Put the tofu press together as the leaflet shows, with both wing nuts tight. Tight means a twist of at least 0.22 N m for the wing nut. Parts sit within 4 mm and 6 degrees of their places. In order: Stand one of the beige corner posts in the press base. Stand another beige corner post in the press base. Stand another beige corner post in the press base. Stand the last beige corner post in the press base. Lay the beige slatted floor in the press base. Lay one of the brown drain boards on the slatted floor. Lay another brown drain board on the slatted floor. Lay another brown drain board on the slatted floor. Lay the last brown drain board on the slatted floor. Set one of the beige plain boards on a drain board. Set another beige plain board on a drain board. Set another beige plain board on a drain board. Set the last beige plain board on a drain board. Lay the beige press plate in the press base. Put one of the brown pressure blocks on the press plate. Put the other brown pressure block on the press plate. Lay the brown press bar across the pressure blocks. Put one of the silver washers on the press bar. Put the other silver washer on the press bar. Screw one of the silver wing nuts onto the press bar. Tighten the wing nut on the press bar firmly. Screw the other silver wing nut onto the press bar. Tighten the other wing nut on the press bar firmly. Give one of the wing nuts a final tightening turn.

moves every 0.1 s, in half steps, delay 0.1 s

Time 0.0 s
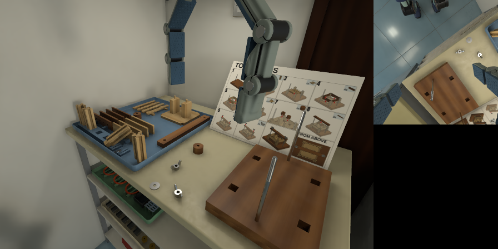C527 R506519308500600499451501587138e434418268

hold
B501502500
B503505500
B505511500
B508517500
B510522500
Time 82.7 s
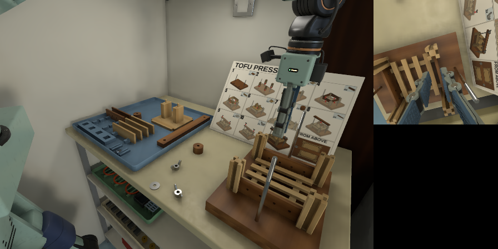C527 R562554358499600500564500577023e481459340

R413480557
R410494559
R410502561
R410508559
R411510557
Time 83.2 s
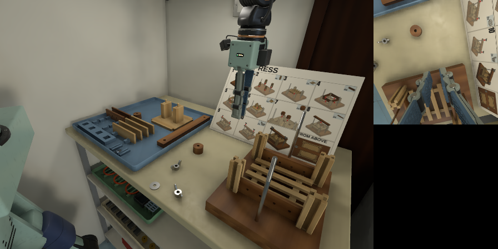C527 R537550375499600500564501577019e463444347

R409510555
R409510555
R411508557
R410510559
R411510557e448488525
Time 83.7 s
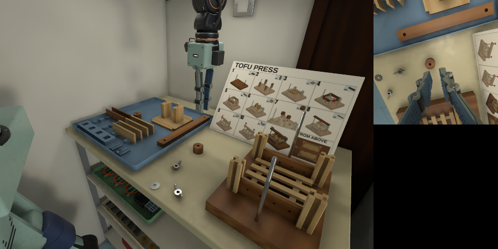C527 R512553390499600500564501577019e449436351

R411512555e451490523
R409510555e455492515
R409508553e457494514
R409506555e457496516
R407508559e459498520
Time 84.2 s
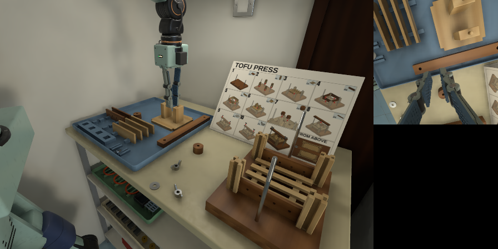C527 R487556406499600500564501577019e436434357

R409510559500498500500e461502520
R411512555
R411510553
R413510555
R413512555
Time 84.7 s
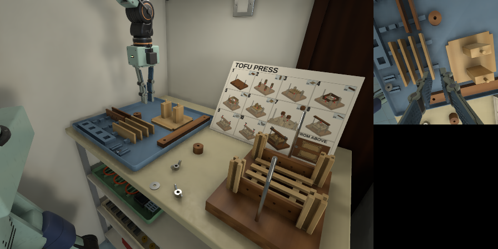C527 R461558421499600500564501577019e424434362

R413512557
R411514557
R411520557
R415532555
R423542550
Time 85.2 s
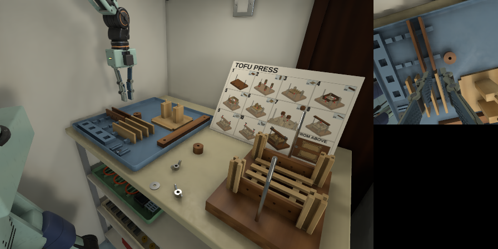C527 R437563437499600499564501577019e414439370

R446548535
R471548518
R490534505
R500514502
R502504500
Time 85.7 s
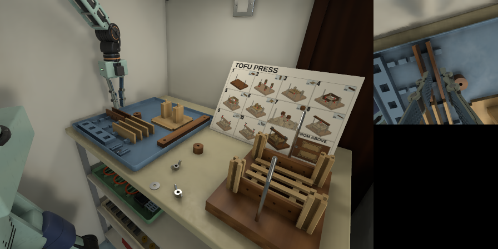C527 R427574444499600499564501577019e408448378

hold
hold
hold
R500508500
R502518500
R502522500
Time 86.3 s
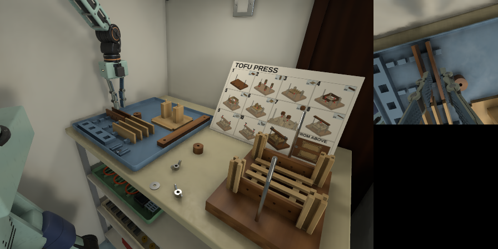C527 R427575444499600500563501577019e408449379

R500522500
R500518500
R500516500
hold
hold
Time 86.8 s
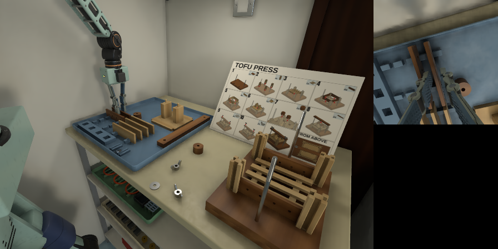C527 R427581444499600500563501577019e409452381

R500500500500500500481
hold
hold
hold
hold
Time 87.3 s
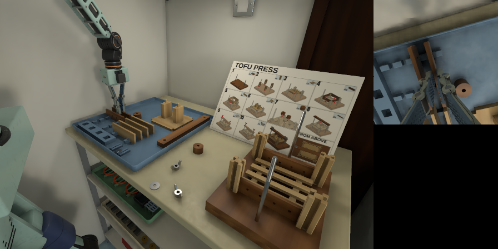C527 R427581444499600500563501577007e409452381

hold
R500496500
R500482502
R500466502
R500448500
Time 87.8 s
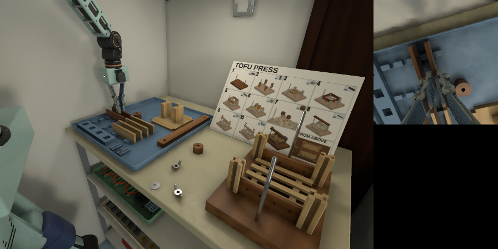C527 R427579444499600500563501577007e409451381

R498438498
R498458498
hold
hold
hold
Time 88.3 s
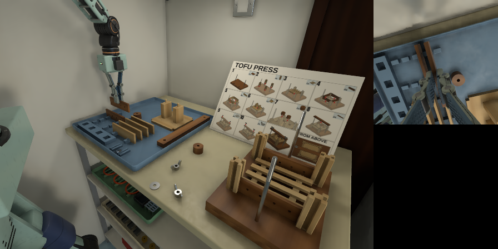C527 R427568444499600500564501577007e408445376

hold
R513478489500496500500
R529456476500492500500
R553452457500488500500
R571462444500482500500
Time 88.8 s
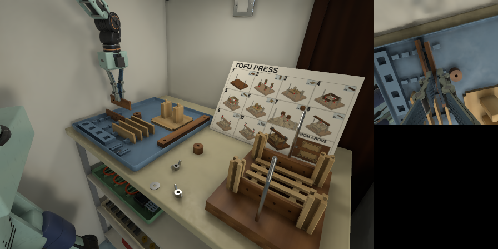C527 R430564441499600500561501579007e410442373

R584472437498478500500
R588478435498476500500
R584486435498476500500
R584488433500476498500
R586490431500474498500
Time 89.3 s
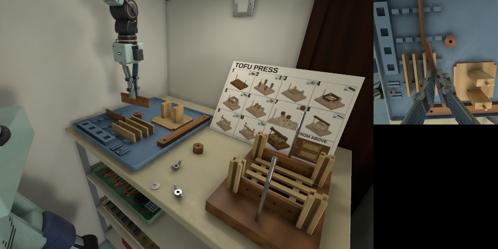C527 R452556424499600500544501590007e421433361

R586490431500474500500
R584492433498474500500
R584494433498474498500
R586496431500472498500
R586494431500472500500
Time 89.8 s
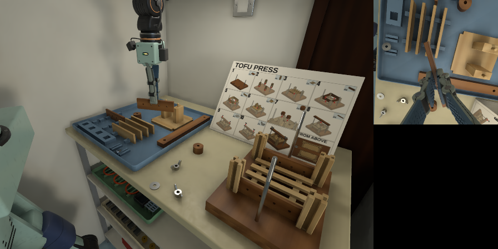C527 R475554405499600500520500598007e431429352

R586492429498472500500
R584490431498472500500
R582492433500472498500
R584492435500470498500
R586492435500470500500
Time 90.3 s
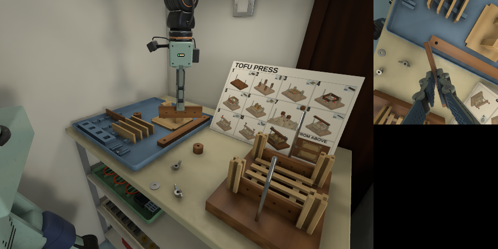C527 R499552386499600500493500600007e443429343

R586492435500472500500
R586494433500472498500
R588492433500472498500
R586492431500472500500
R584492431500472498500
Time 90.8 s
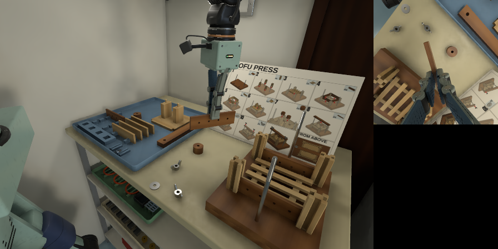C527 R523550368499600500465499594007e455433336

R582492429500472498500
R580494430500474498500
R582494431500476500500
R582492431500476500500
R584492431500476498500
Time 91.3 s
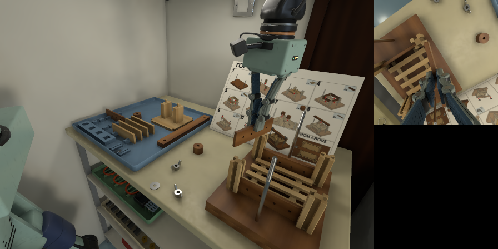C527 R545548348499600501443499582007e469440328

R586494431500476498500
R586498433500478498500
R582506439500480498500
R563518451500486498500
R542528468500490498500
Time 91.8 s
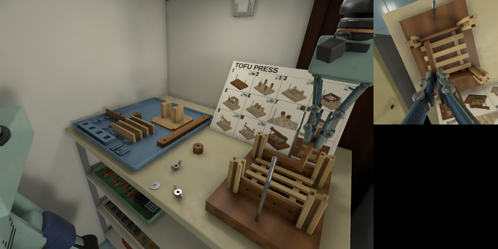C527 R569547330498600501426498567007e485457318

R519522485
R506510496
R500502500
hold
hold
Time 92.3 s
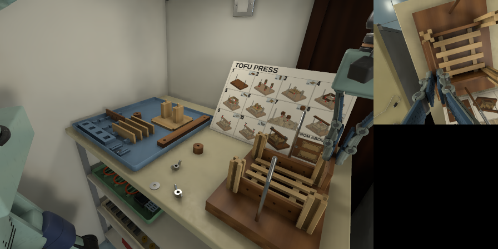C527 R574551325499600501423499564007e489464316

R498504502496500500500
R496508502
R496510500496500498500
R498508498
R500510500500500500500
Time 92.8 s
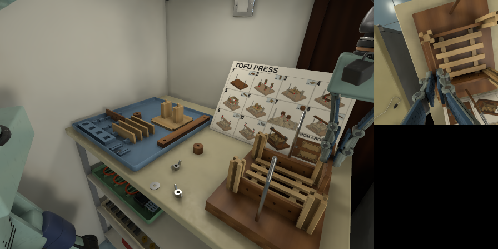C527 R573553325500600498423501564007e489463317

R502516500
R500530500
R500546500
R500558500
R500564500
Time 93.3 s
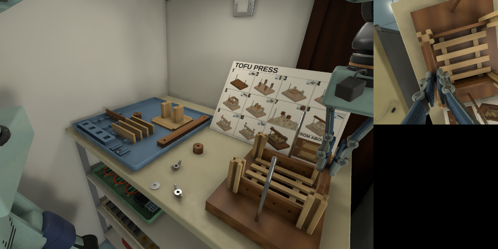C527 R573560325500600498423501564007e490466317

R500560498
R500550498
R500530500
R502514500
R502504500
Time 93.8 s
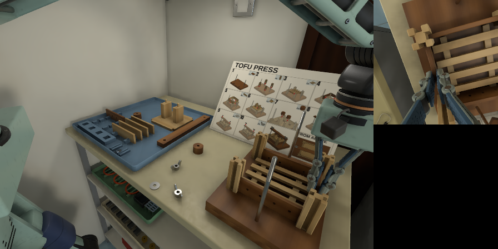C527 R573574325500600498423501564007e493472318

hold
hold
R500502500500500500514
R500502500500500500513
hold
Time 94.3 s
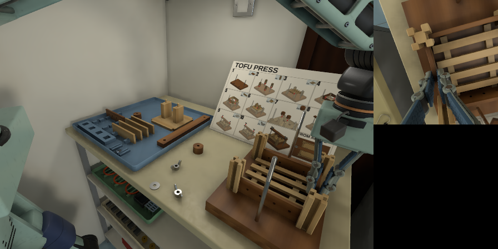C527 R574575325500600499423501564014e493472317

hold
hold
hold
R496470502
R487444509500498500503
R462442528500492500500
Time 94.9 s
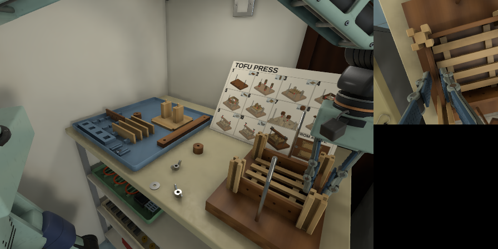C527 R573572325500600499423501564020e492470317

R437458547500484500497
R422472560500478500500
R416484565500478502500
R416492563500478502500
R416496563500476502500
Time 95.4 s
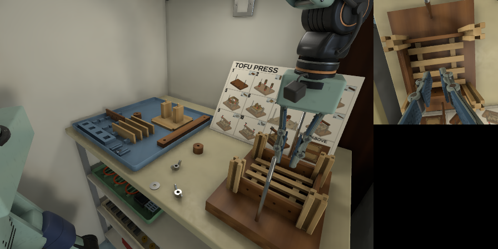C527 R556562338501600499414501552019e480451322

R414498563500476502500
R416500563500476500500
R414500565500474500500
R414500565500474502500
R414500567500474502500
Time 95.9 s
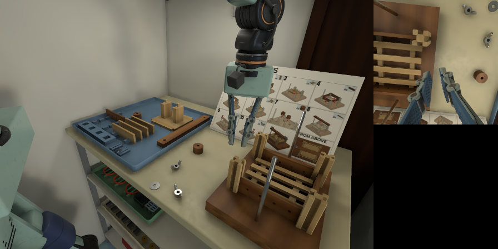C527 R532561356502600499405502530019e468439328

R414500565500472502500
R414498563500472502500
R416500561500472502500
R416500561500472502500
R414502561500472500500
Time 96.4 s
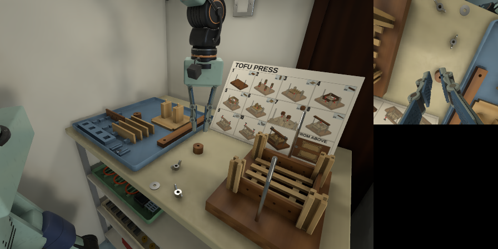C527 R509561373502600499400502504019e457433334

R416500563500472500500
R416500563500472502500
R414500561502472502500
R414502559502474500500e468494526
R416502561500474500500e470498532
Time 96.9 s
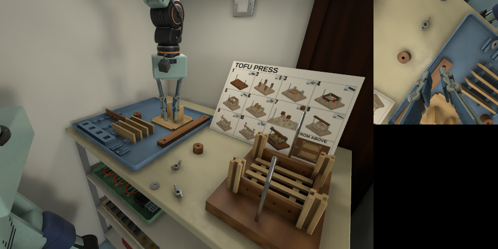C527 R485561390502600499403501477019e449430340

R416504561500472502500
R418502563500472502500
R420498562500474500500
R416500563502474500500
R414502565502474502500
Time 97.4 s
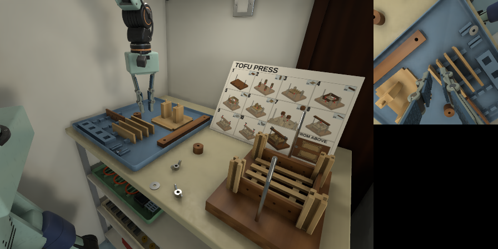C527 R462562407502600499412502453019e441431348

R414504565500476502500
R416506565500476500500
R414510565502476500500
R416514563502478502500
R418524561500480500500
